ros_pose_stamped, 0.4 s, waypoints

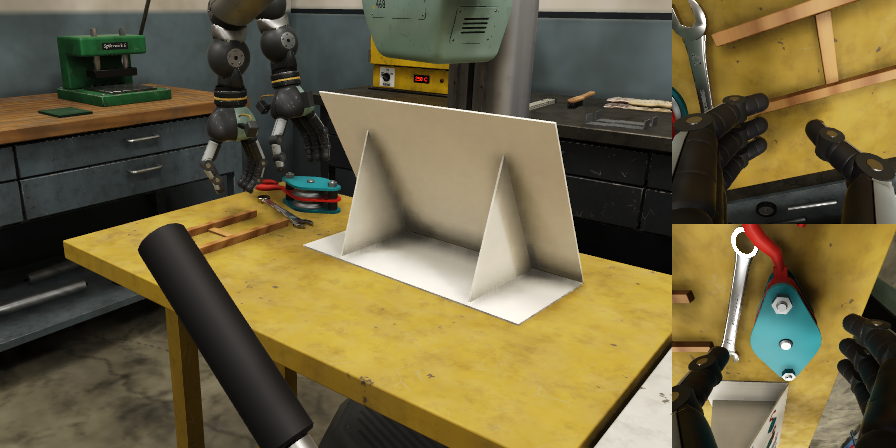R 316 -68 959, -9 19 -98, -90 -44 -1, 100, tips 0 -60 145, 23 58 146, 0 58 147, -23 58 147. L 477 -17 939, 0 1 -100, 100 2 0, 33, tips 0 29 146, 23 -22 147, 0 -22 147, -23 -22 147. Base. Camera 864 1139 1263, -44 -84 -32, -89 46 0
right_pose: {position: {x: 0.3162, y: -0.0678, z: 0.9592}, orientation: {x: -0.844, y: 0.525, z: 0.090, w: 0.059}}
right_gripper: {position: 0.0996}
right_thumb: {thumb_x: 0.0000, thumb_y: -0.0597, thumb_z: 0.1450}
right_index: {index_x: 0.0230, index_y: 0.0582, index_z: 0.1463}
right_middle: {middle_x: 0.0000, middle_y: 0.0576, middle_z: 0.1471}
right_ring: {ring_x: -0.0230, ring_y: 0.0580, ring_z: 0.1469}
left_pose: {position: {x: 0.4768, y: -0.0165, z: 0.9390}, orientation: {x: -0.701, y: -0.713, z: -0.003, w: 0.001}}
left_gripper: {position: 0.0333}
left_thumb: {thumb_x: 0.0000, thumb_y: 0.0288, thumb_z: 0.1458}
left_index: {index_x: 0.0230, index_y: -0.0220, index_z: 0.1468}
left_middle: {middle_x: 0.0000, middle_y: -0.0221, middle_z: 0.1470}
left_ring: {ring_x: -0.0230, ring_y: -0.0224, ring_z: 0.1470}
base: {forward: 0.0000, left: 0.0000, turn_left: 0.000}

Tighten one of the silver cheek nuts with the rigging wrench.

right_pose: {position: {x: 0.3051, y: -0.0458, z: 0.9532}, orientation: {x: -0.847, y: 0.527, z: 0.063, w: 0.040}}
right_gripper: {position: 0.1001}
right_thumb: {thumb_x: 0.0000, thumb_y: -0.0599, thumb_z: 0.1455}
right_index: {index_x: 0.0230, index_y: 0.0581, index_z: 0.1471}
right_middle: {middle_x: 0.0000, middle_y: 0.0580, middle_z: 0.1471}
right_ring: {ring_x: -0.0230, ring_y: 0.0583, ring_z: 0.1469}
left_pose: {position: {x: 0.4767, y: -0.0164, z: 0.9390}, orientation: {x: -0.702, y: -0.712, z: -0.003, w: 0.001}}
left_gripper: {position: 0.0263}
left_thumb: {thumb_x: 0.0000, thumb_y: 0.0220, thumb_z: 0.1438}
left_index: {index_x: 0.0230, index_y: -0.0198, index_z: 0.1463}
left_middle: {middle_x: 0.0000, middle_y: -0.0198, middle_z: 0.1465}
left_ring: {ring_x: -0.0230, ring_y: -0.0191, ring_z: 0.1466}
